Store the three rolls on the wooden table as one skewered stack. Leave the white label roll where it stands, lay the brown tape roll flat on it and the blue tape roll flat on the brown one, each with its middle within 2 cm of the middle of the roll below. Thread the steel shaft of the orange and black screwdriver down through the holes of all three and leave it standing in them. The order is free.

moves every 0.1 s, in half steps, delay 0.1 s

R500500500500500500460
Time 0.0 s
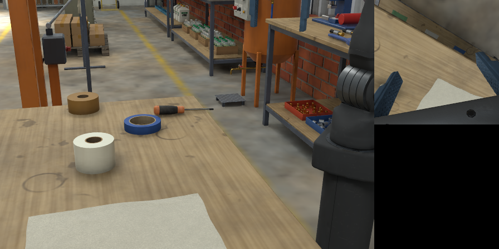C521 R553549517500600500585500447110

R487502507499504502460
R466502522496508502460
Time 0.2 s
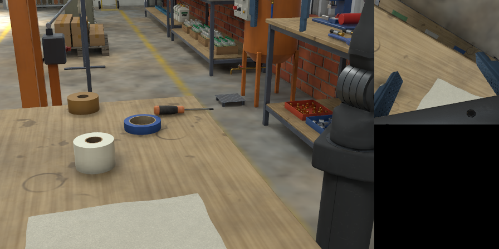C521 R552549517499600500584501446110

R445512536496512502500
R428524548496516505460
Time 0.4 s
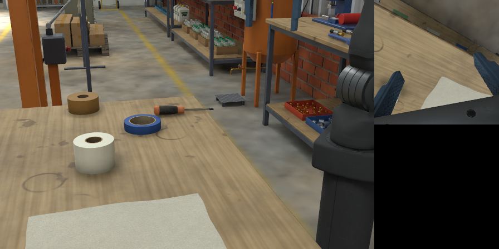C521 R547549520499600498582500443093

R419530554495518506474
R417534555494520505500
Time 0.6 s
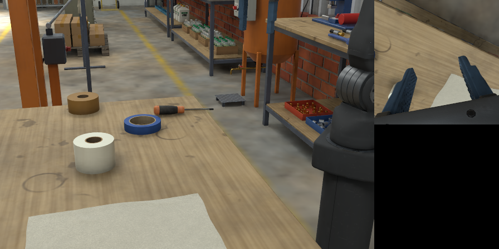C521 R539552525497600497578500438056

R419536554495520506500
R417538555495520506500
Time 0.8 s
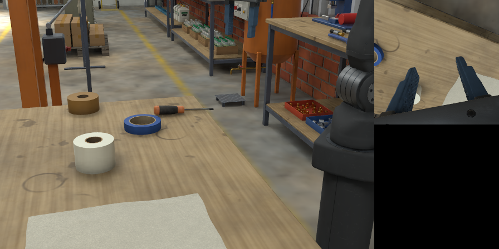C521 R530556531495600494573499432056

R419538554495520506500
R416540557496520509500
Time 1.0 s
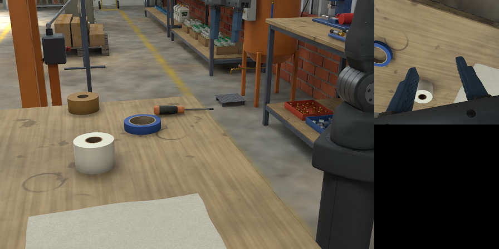C521 R521560537493599493568499427056

R419538554496520509500
R416538554497520508500
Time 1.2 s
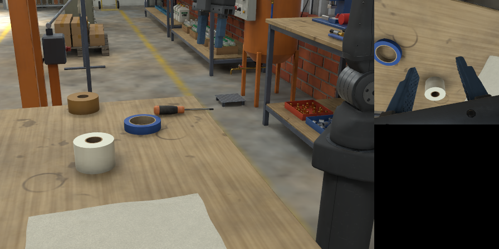C521 R512565543489599491562500422056

R416540554497520508500
R417540555496520509500
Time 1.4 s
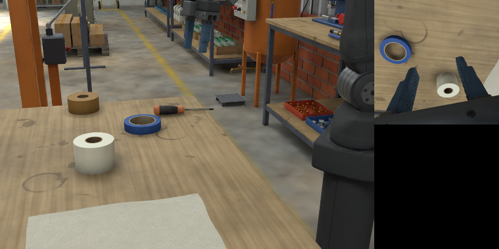C521 R502569549487599491556500417056

R419540554496520509500
R416542554497520508500
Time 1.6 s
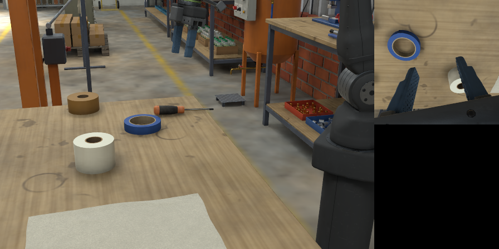C521 R493574555483598490550500413056

R419540554498518509500
R417540555498520509500
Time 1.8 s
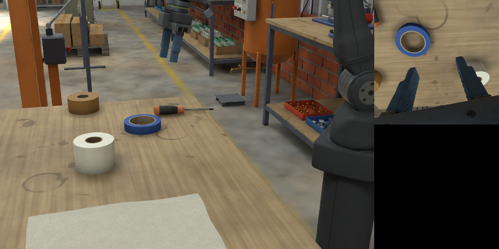C521 R484578561480598490543500410056

R417542555498520509500
R419542554498520509500
